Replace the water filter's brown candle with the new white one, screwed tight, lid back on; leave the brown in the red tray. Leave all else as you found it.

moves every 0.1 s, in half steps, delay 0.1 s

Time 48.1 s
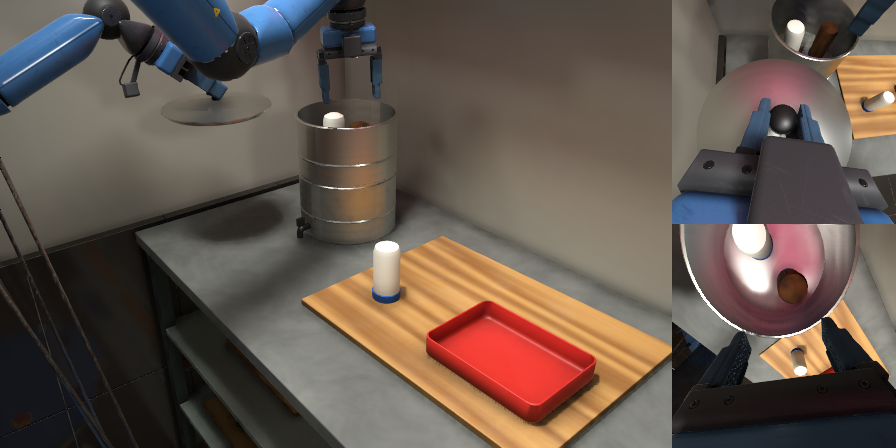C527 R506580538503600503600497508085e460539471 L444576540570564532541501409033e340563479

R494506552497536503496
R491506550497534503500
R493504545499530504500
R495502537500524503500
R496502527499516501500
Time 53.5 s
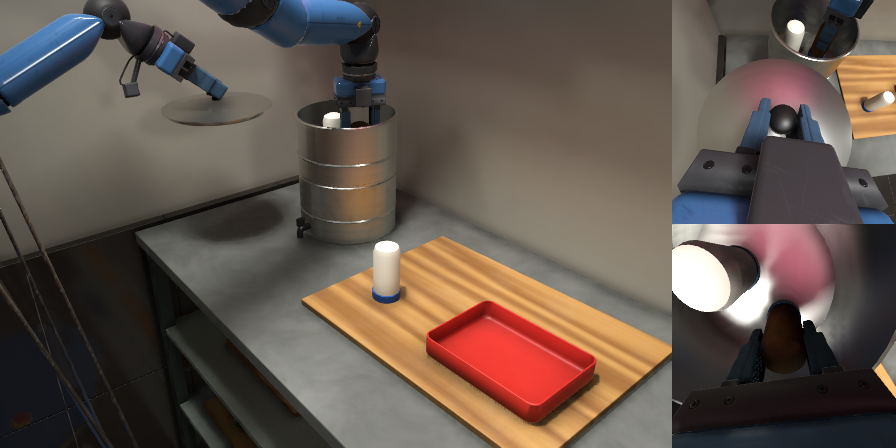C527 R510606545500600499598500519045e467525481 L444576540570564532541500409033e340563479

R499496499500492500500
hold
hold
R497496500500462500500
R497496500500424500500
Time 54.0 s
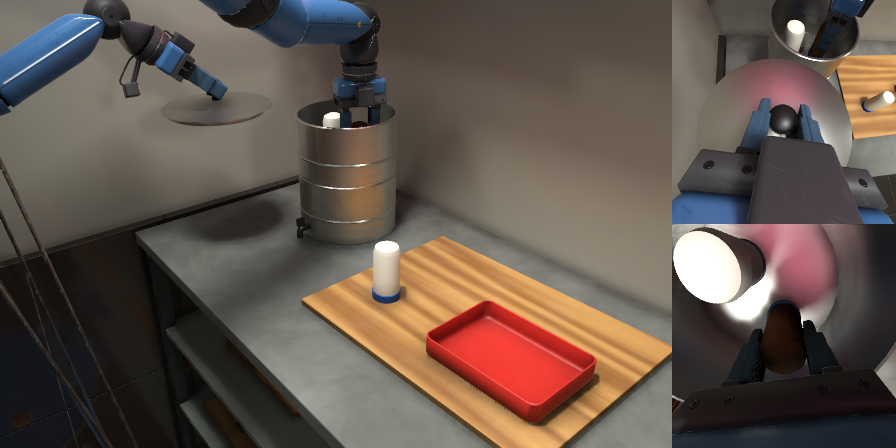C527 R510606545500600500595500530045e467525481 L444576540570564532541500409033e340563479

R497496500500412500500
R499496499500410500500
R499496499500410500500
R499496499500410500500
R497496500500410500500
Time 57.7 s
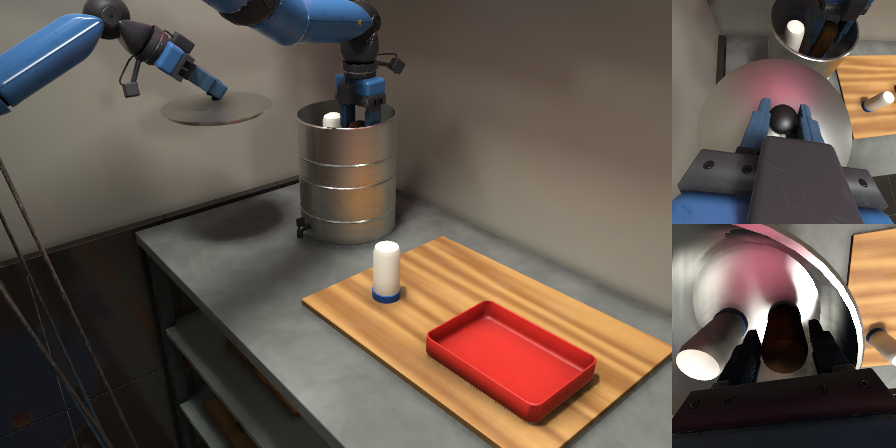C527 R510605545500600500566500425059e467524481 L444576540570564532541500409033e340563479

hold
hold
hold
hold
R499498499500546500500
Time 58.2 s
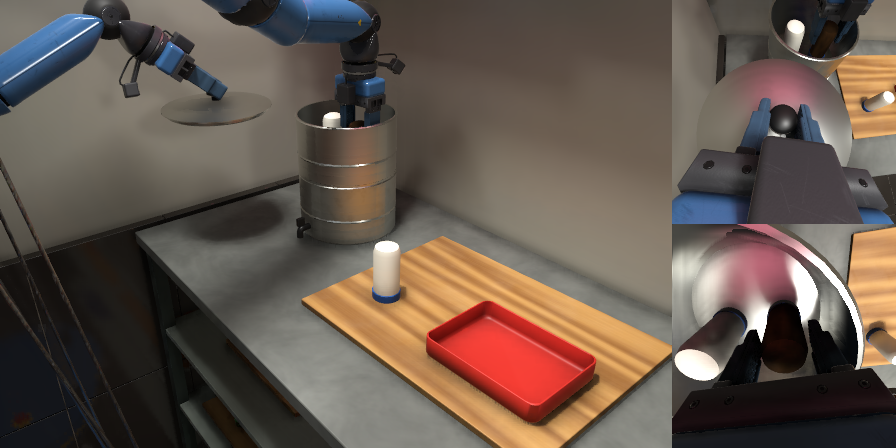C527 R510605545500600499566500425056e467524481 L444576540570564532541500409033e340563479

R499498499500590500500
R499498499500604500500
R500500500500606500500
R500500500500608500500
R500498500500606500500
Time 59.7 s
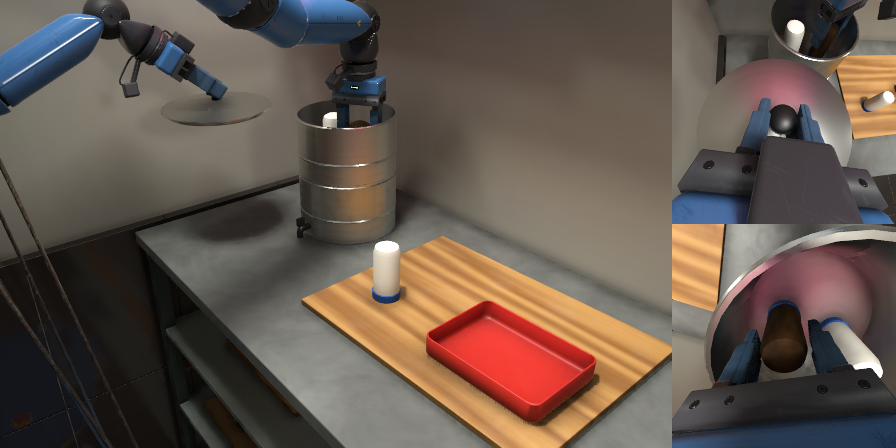C527 R510605545500600500412500547056e467526480 L444576540570564532541500409033e340563479

R500498500500606500500
R500500500500606500500
R500498500500606500500
R499498499500606500500
R499500499500606500500
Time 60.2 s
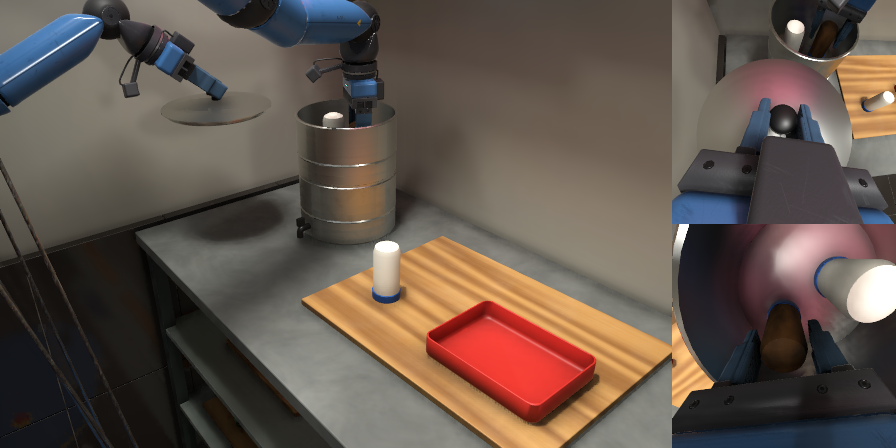C527 R510605545500600500493500600056e467525481 L444576540570564532541500409033e340563479

R499500499500606500500
R500498500500606500500
R500498500500606500500
R500498500501606499500
R499498499501606499500
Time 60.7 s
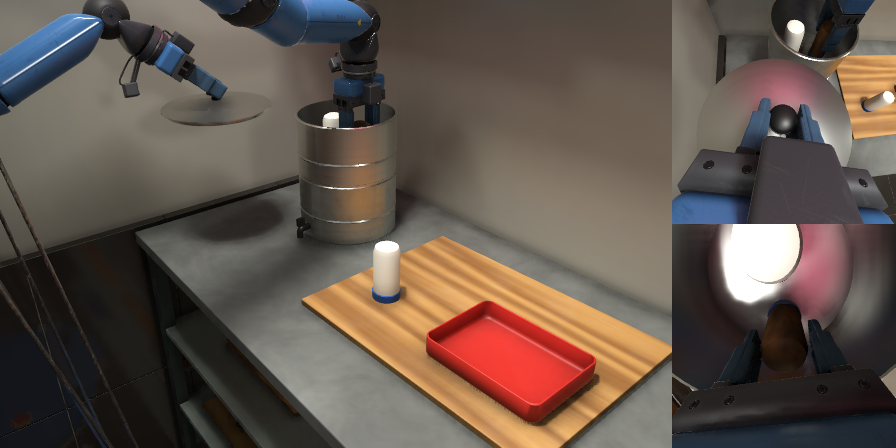C527 R510605545500600500581500559056e467525481 L444576540570564532541500409033e340563479

R499500499500606500500
R500500500500600500500
R500498500500562500500
R499500499500520500500
hold
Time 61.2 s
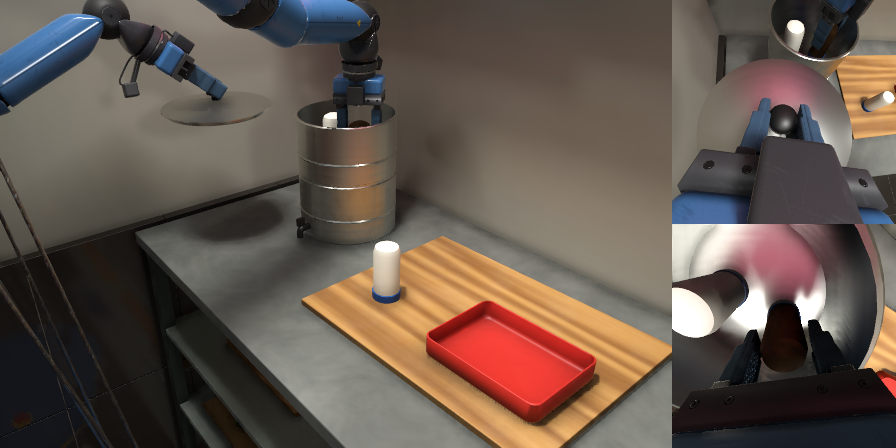C527 R510605545500600500597500476056e467525480 L444576540570564532541500409033e340563479

hold
R500498500500500500460
R500498500500500500460
R500498500500500500460
R500498500500500500460
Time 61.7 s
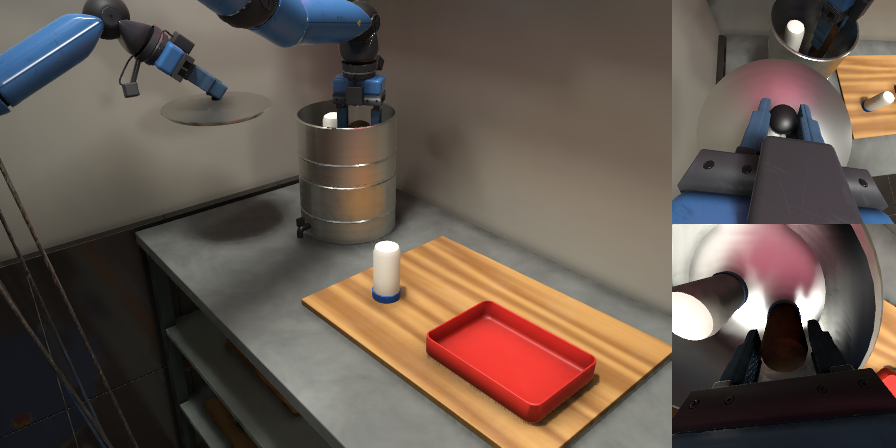C527 R510605545500600500597500474048e467525481 L444576540570564532541500409033e340563479

R500498500500500500490
R500498500500500500490
R499498499500500500490
hold
hold
hold
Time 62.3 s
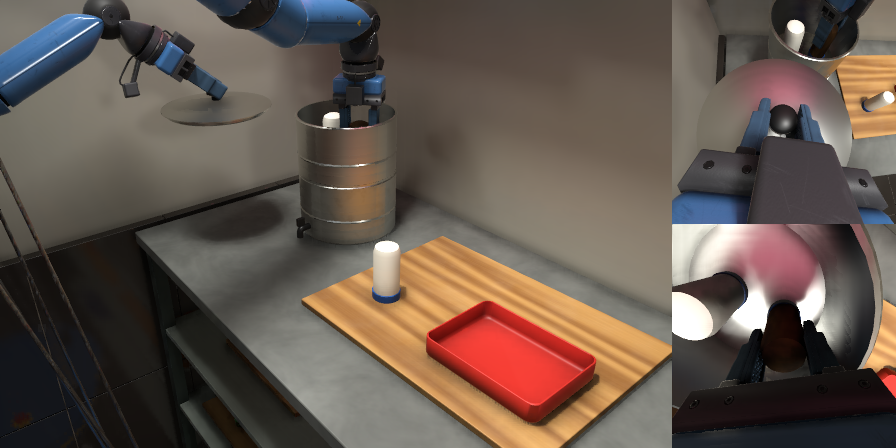C527 R510605545500600500597500474046e467526480 L444576540570564532541500409033e340563479

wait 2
R500498500500460500500
R500498500500422500500
R500498500500410500500
R500498500500410500500
R500498500500408500500
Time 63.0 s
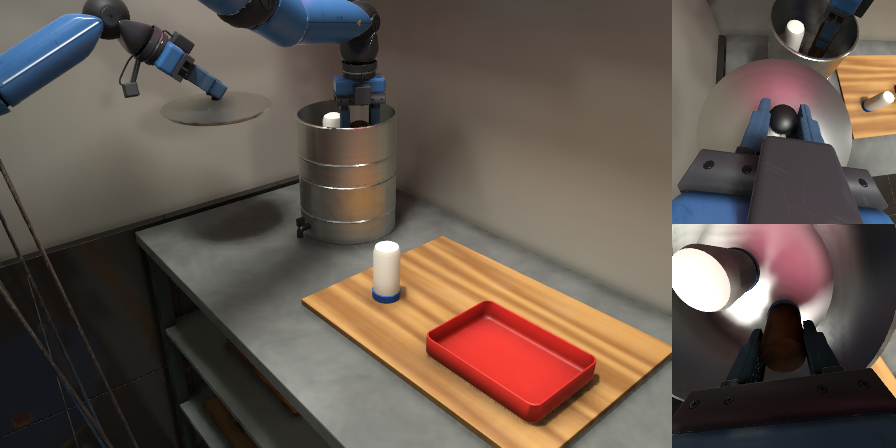C527 R510605545500600500598500520046e467525481 L444576540570564532541501409033e340563479

R500498500500408500500
R499496499500410500500
R499496499500410500500
R500496500500408500500
R500496500500408500500
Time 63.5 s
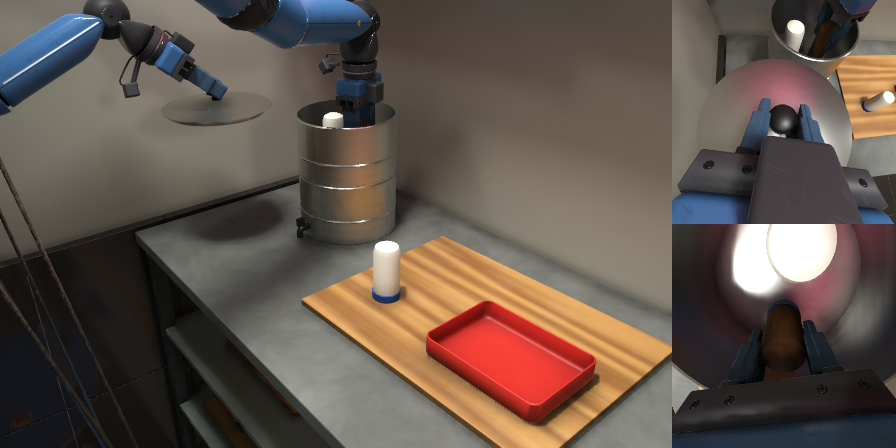C527 R510605545500600500539500592046e467526480 L444576540570564532541500409033e340563479

R499496499500410500500
R499496499500410500500
R500496500500408500500
R500496500500414500500
R500496500500448500500
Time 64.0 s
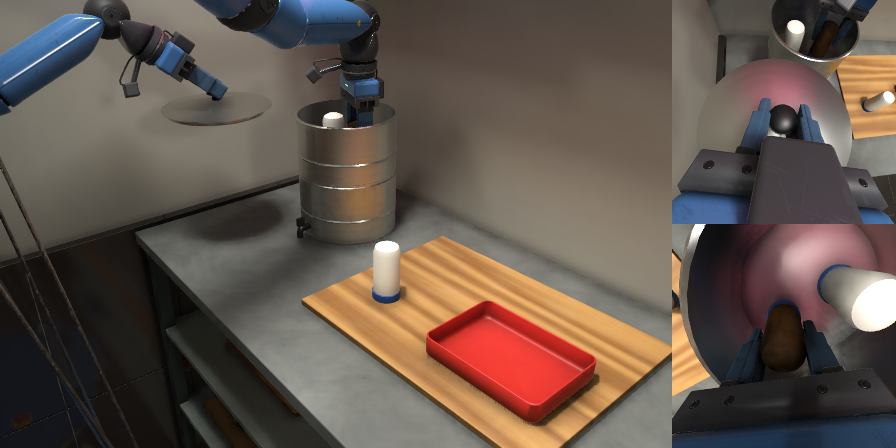C527 R510605545500600500463500593046e467526480 L444576540570564532541500409033e340563479

hold
R500496500500498500500
hold
hold
R499494499
R499492499
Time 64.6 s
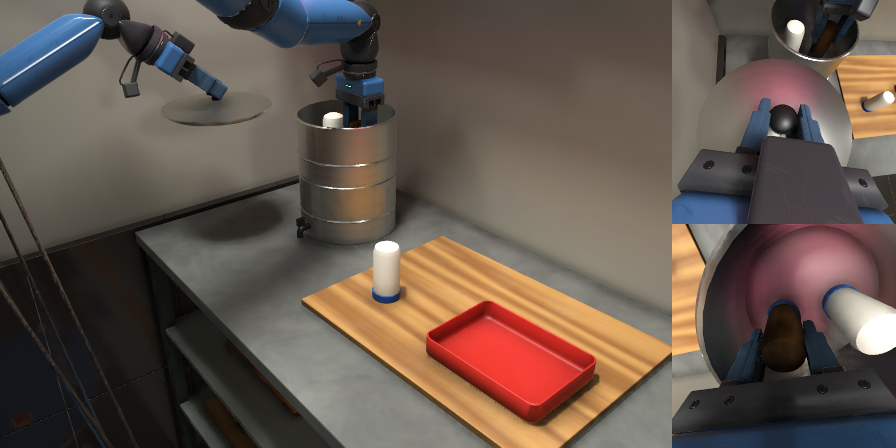C527 R510605545500600500442500582046e467526480 L444576540570564532541500409033e340563479

R500488500
R500486500
hold
hold
hold
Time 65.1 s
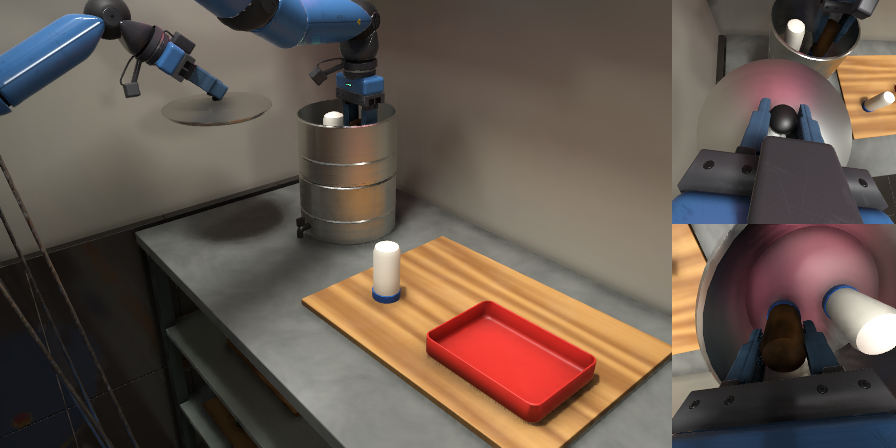C527 R510604545501600499443501582046e467526480 L444576540570564532541500409033e340563479

R497498500
R497502500501494501500
R499500499501464501500
R498498496500432500500
R497498497500418500500
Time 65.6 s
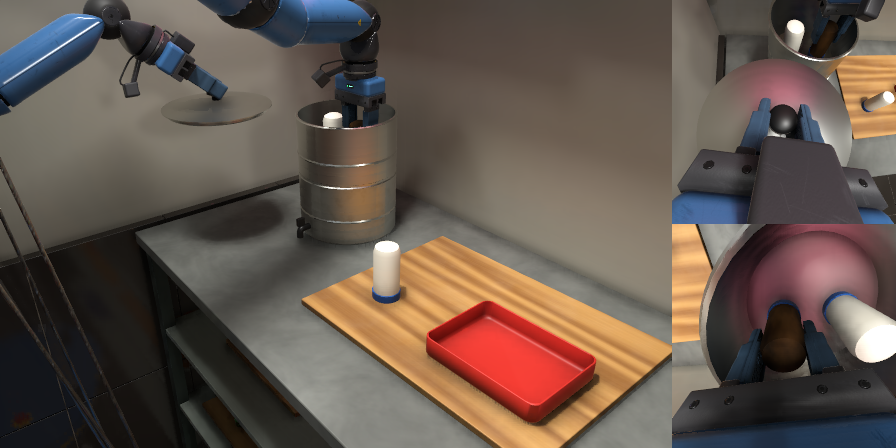C527 R510605545500600500423500563046e467526480 L444576540570564532541500409033e340563479

R499498499500416500500
R499498499500414500500
R499498499500416500500
R499498499500416500500
R499496499500414500500
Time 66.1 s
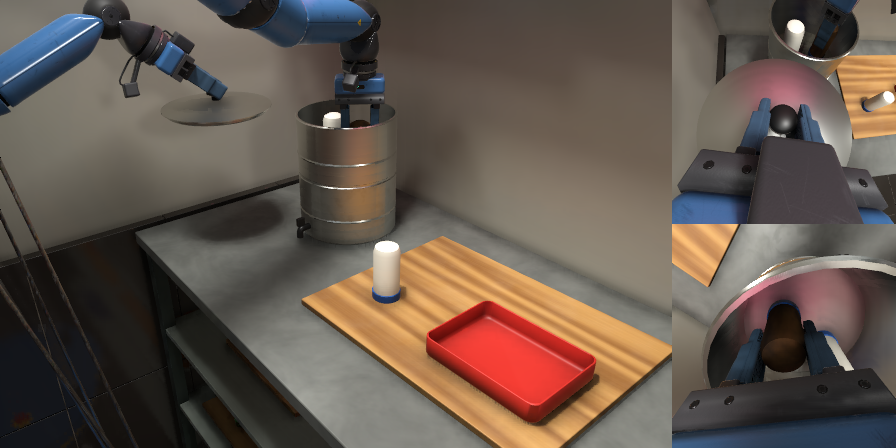C527 R510605545500600500400500496046e467525480 L444576540570564532541500409033e340563479

R499496499500416500500
R499496499500416500500
R499496499500416500500
R499496499500416500500
R499496499500414500500
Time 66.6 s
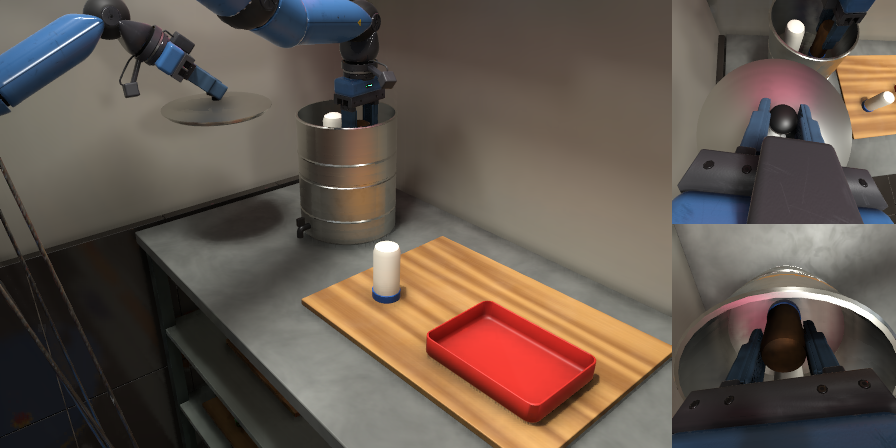C527 R510605545500600500440500420046e467526480 L444576540570564532541500409033e340563479

R499496499500414500500
R499496499500416500500
R499496499500416500500
R499496499500416500500
R499496499500416500500
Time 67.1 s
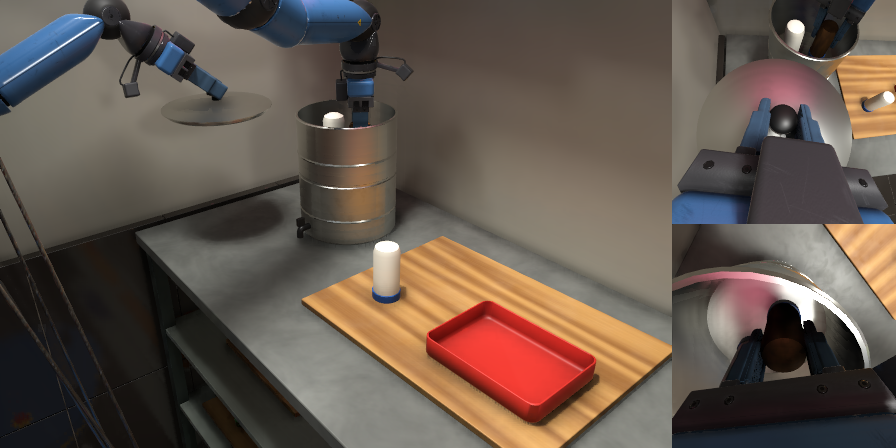C527 R510605545500600500510500400046e467526480 L444576540570564532541500409033e340563479

R499496499500416500500
R499496499500422500500
R499496499500450500500
hold
hold
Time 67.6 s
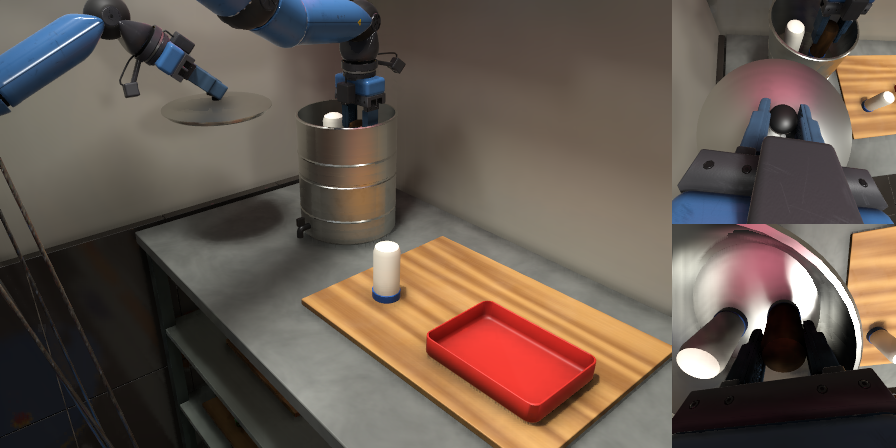C527 R510605545500600500566500425046e467526480 L444576540570564532541500409033e340563479

hold
R499494499
R499492499
hold
R500490500
hold
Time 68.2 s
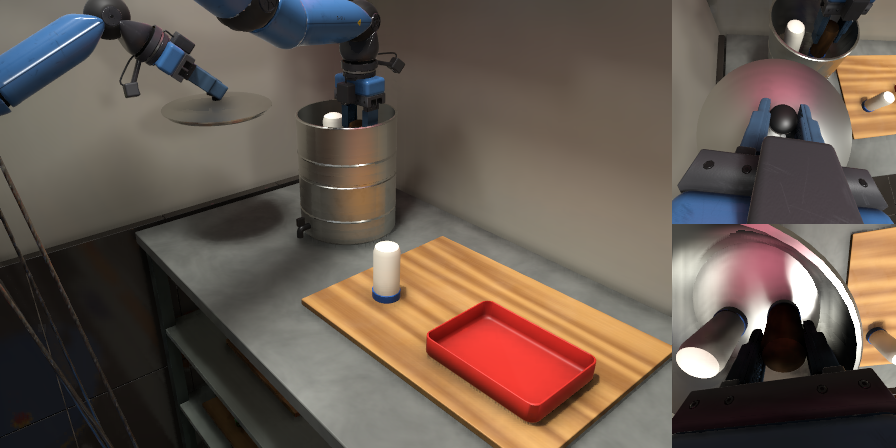C527 R510605545500600500566500425046e467526480 L444576540570564532541500409033e340563479

hold
hold
R499496499
R499500499501500501514
R499500499501500501511
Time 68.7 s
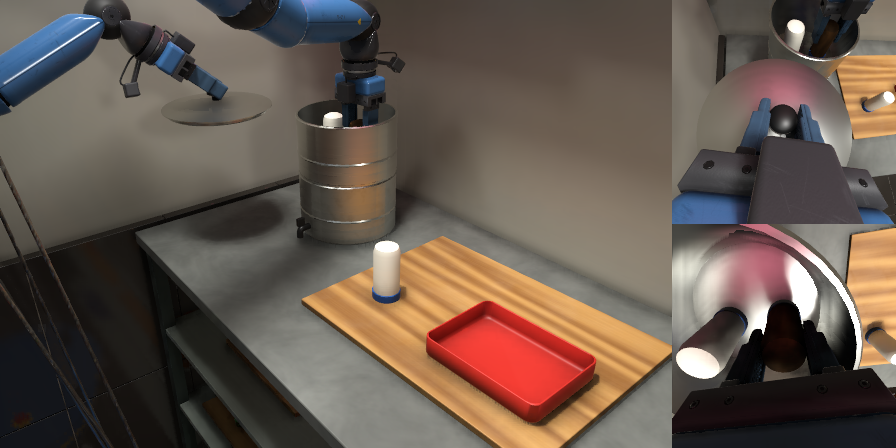C527 R510605545500600500566500425046e467526480 L444576540570564532541500409033e340563479

R497500500500500500500
hold
hold
hold
R500500497
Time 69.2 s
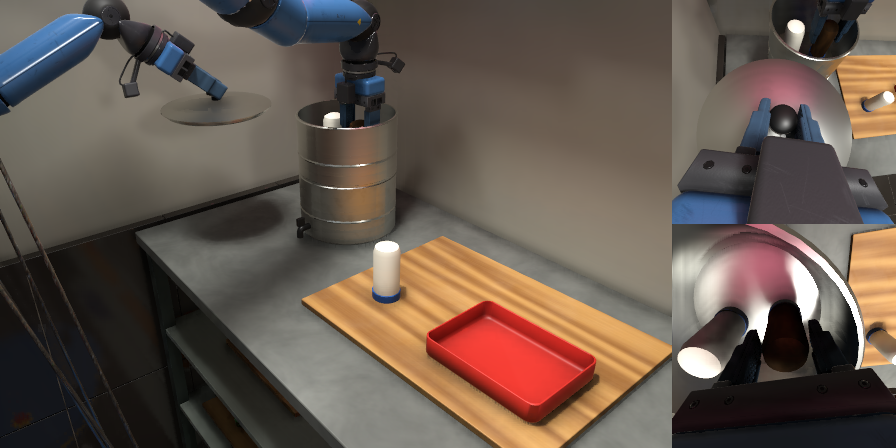C527 R510605545500600500566500425057e467525481 L444576540570564532541500409033e340563479

hold
hold
hold
R499498499500544500500
R499500499500590500500
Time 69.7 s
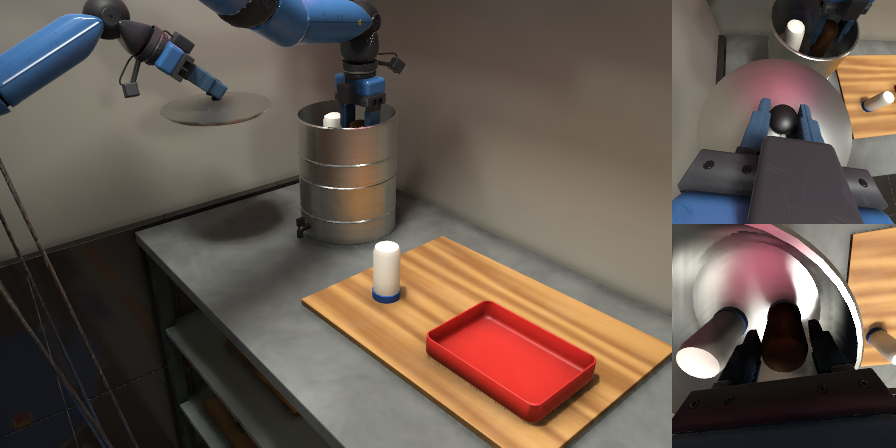C527 R510605545500600500562500422057e467525481 L444576540570564532541500409033e340563479

R500500500500606500500
R500498500500606500500
R500498500500606500500
R499500499500606500500
R499500499500606500500
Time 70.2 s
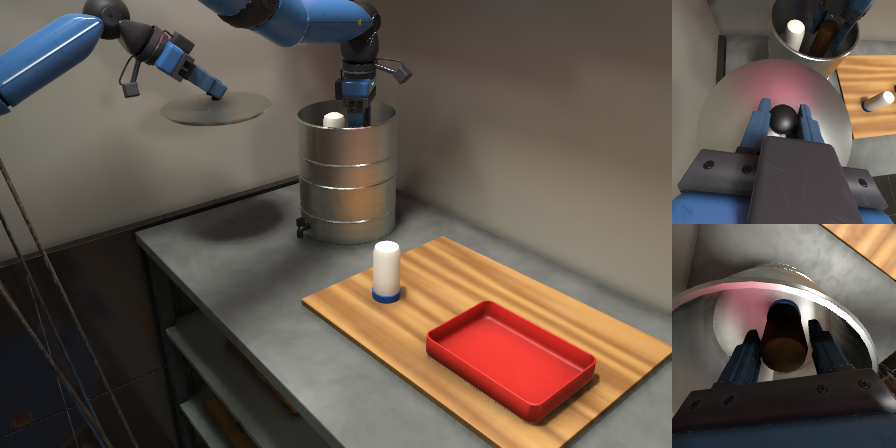C527 R510605545500600500468500405057e467525480 L444576540570564532541500409033e340563479

R499500499500606500500
R500498500500606500500
R500498500500606500500
R500498500500606500500
R499500499500606500500
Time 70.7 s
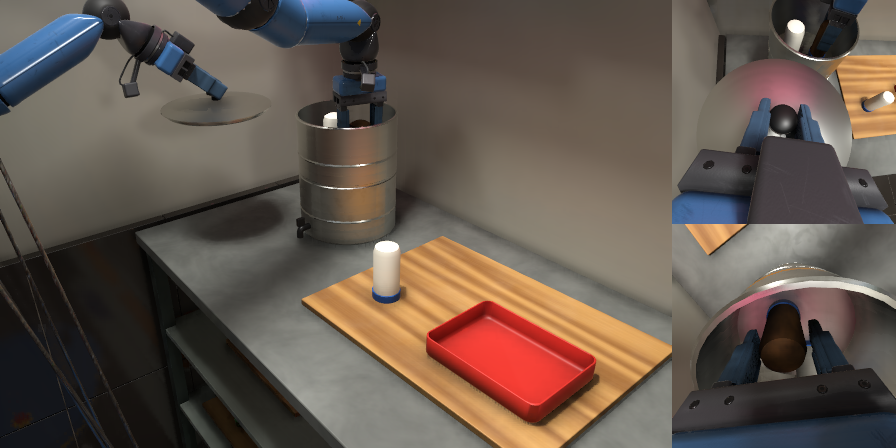C527 R510605545500600500403500477057e467526480 L444576540570564532541500409033e340563479

R499498499500606500500
R499498499500606500500
R500498500500608500500
R500500500500606500500
R500498500500606500500
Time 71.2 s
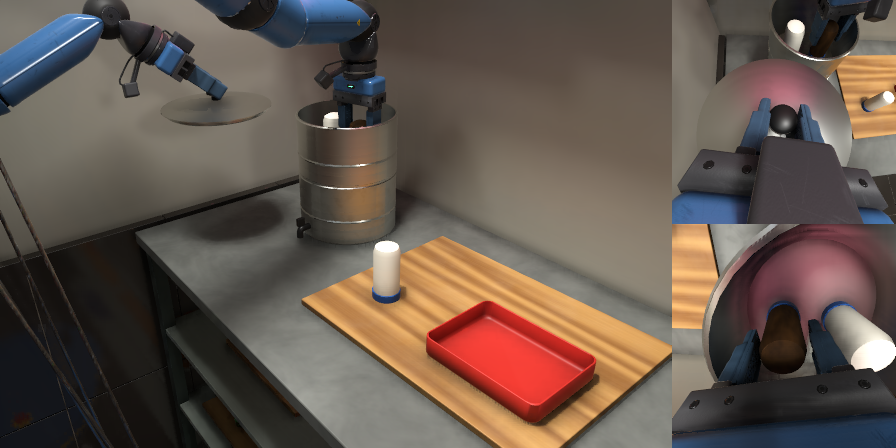C527 R510605545500600500430500571057e467526480 L444576540570564532541500409033e340563479

R499498499501606501500
R499498499500606500500
R500500497500606500500
R500498500500606500500
R499500499500606500500
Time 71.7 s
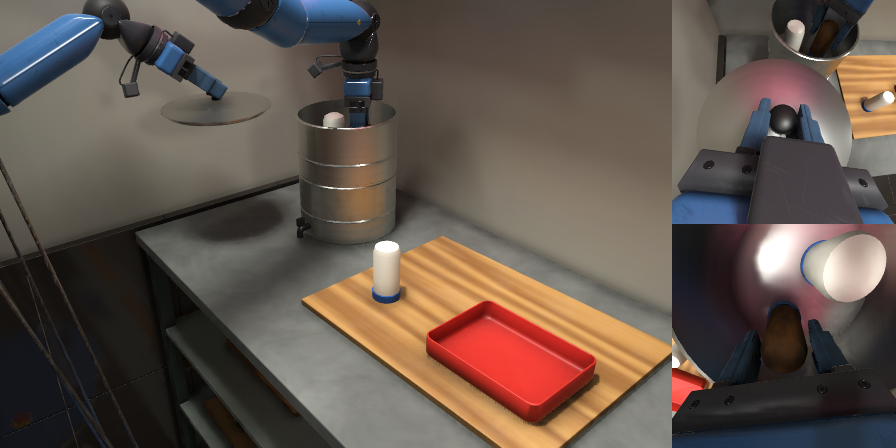C527 R510605545500600500533500594057e467525480 L444576540570564532541500409033e340563479

R500500500501606499500
R500500500500606500500
R500498500500606500500
R500498500500606500500
R499500499500606500500
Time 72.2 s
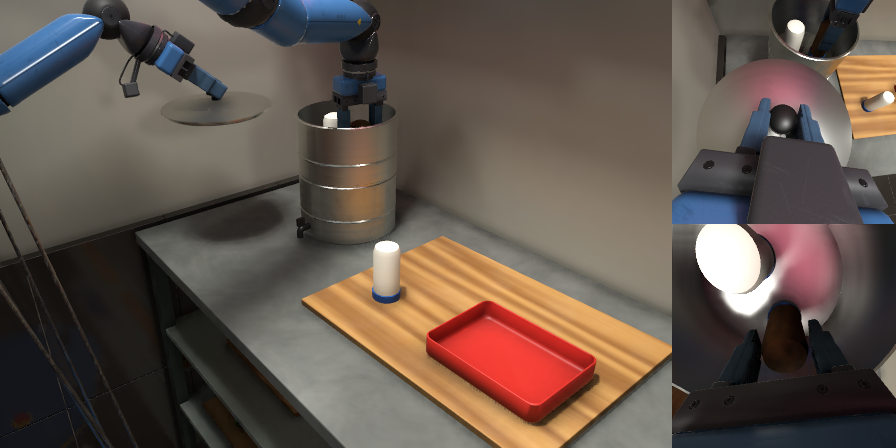C527 R510605545500600500595500531057e467525481 L444576540570564532541500409033e340563479

R500500500500600500500
R500500500500562500500
hold
hold
hold
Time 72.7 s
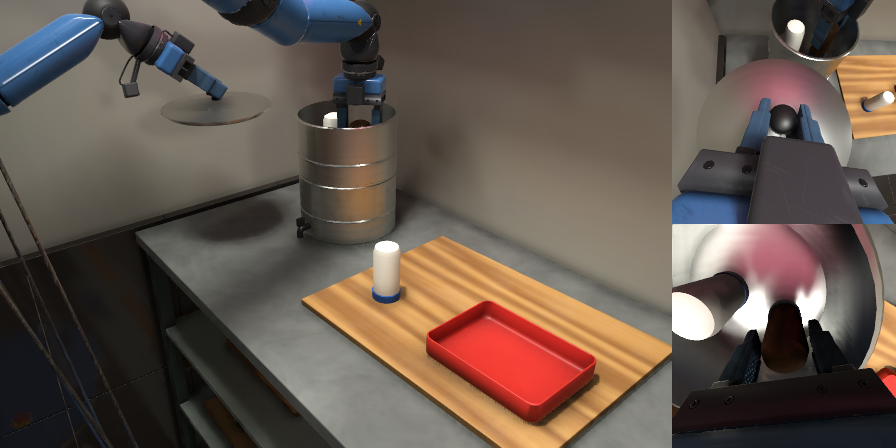C527 R510605545500600500597500475057e467525481 L444576540570564532541500409033e340563479

R499498499500500500460
R499498499500500500460
R500500500500500500460
hold
R500498500501500499460
R499498499501500499490
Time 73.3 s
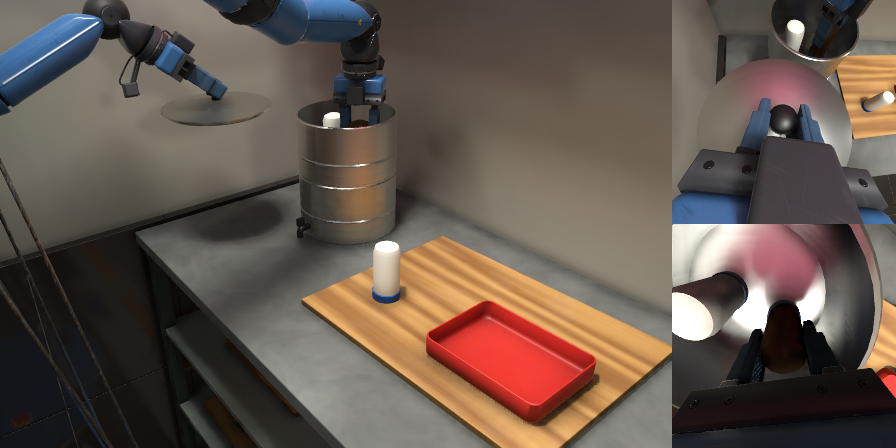C527 R510605545500600500597500474045e468524481 L444576540570564532541500409033e340563479

R499498499500500500490
R499498499500500500490
hold
hold
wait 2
R500498500500462500500
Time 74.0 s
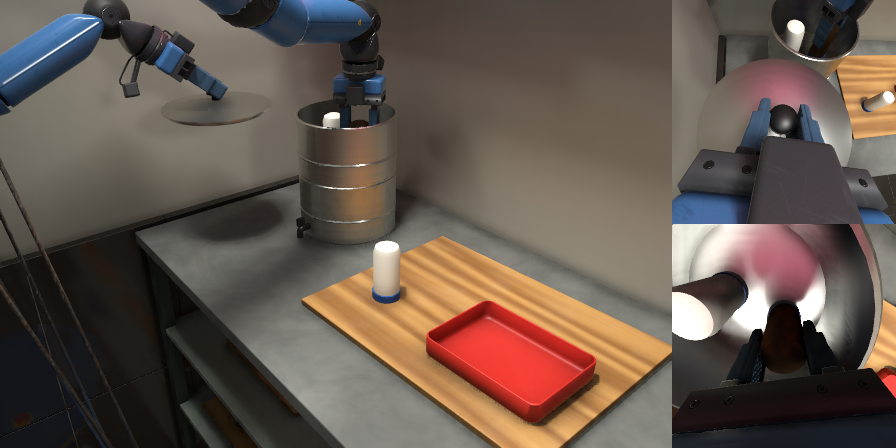C527 R510605545500600500597500474045e467525481 L444576540570564532541500409033e340563479

R500498500500426500500
R500498500500414500500
R500498500500412500500
R500498500500414500500
R500498500500414500500
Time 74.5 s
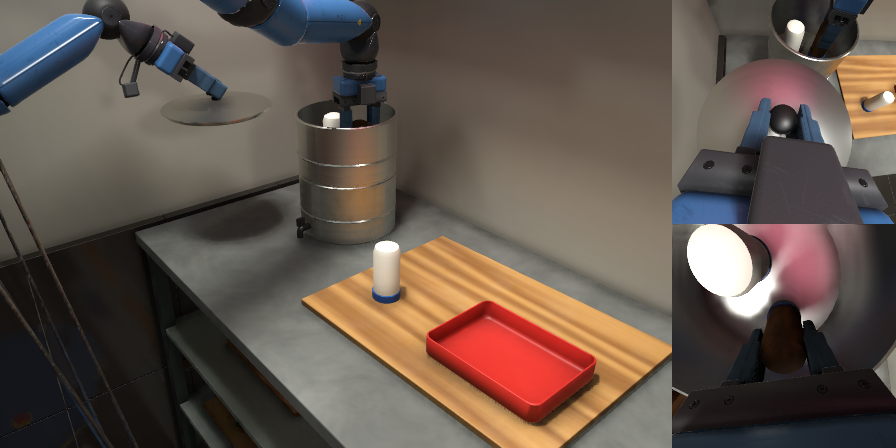C527 R510605545500600500587500550045e467525481 L444576540570564532541500409033e340563479

R500498500500412500500
R500498500500412500500
R500498500500412500500
R500498500500414500500
R500496500500414500500
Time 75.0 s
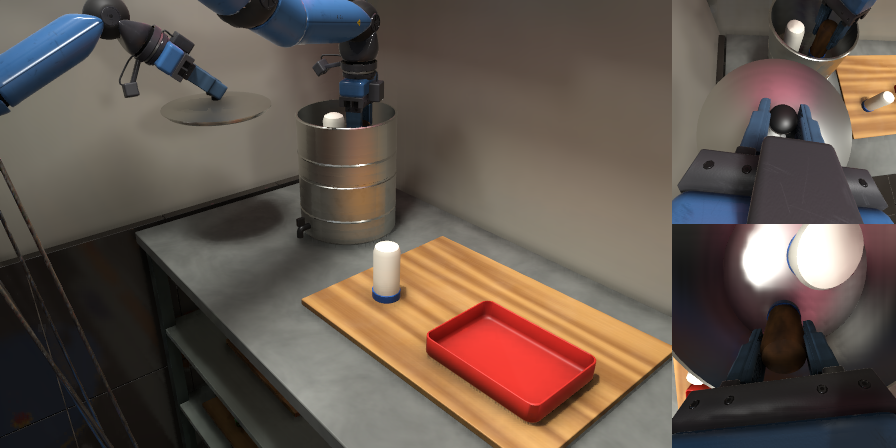C527 R510605545500600500529500596045e467525481 L444576540570564532541500409033e340563479

R500496500500412500500
R500496500500412500500
R499496499500414500500
R499496499500414500500 L499498499
R497496500500412500500
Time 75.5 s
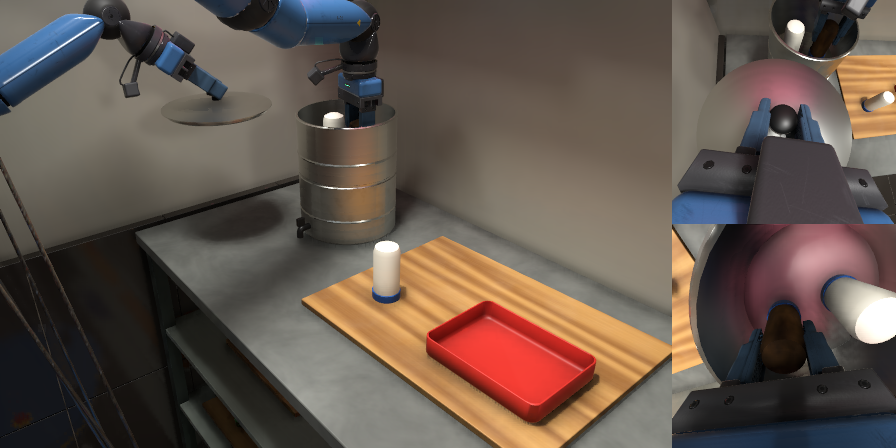C527 R510605545500600500449500586045e467526480 L444576540570564532541500409033e340563479

R497496500500412500500
R497496500500412500500
R499496499500412500500
R499496499500412500500
R499496499500414500500
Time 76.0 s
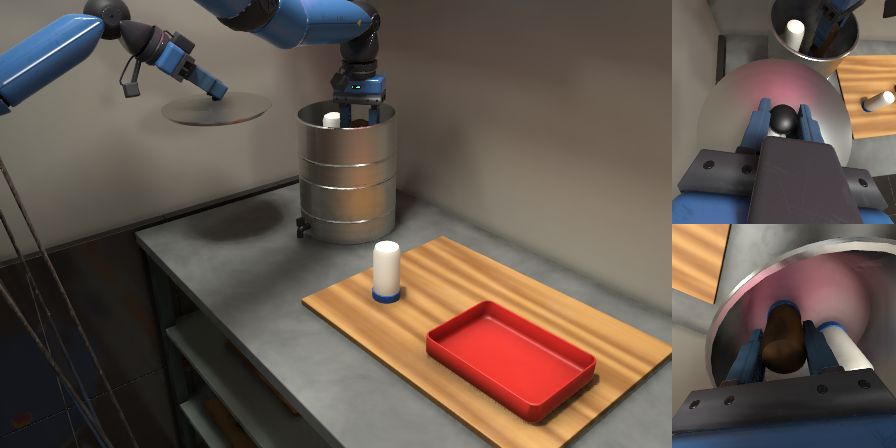C527 R510605545500600500402500519045e467526480 L444576540570564532541500409033e340563479

R499496499500414500500
R499496499500412500500
R499496499500412500500
R499496499500414500500
R499494499500412500500
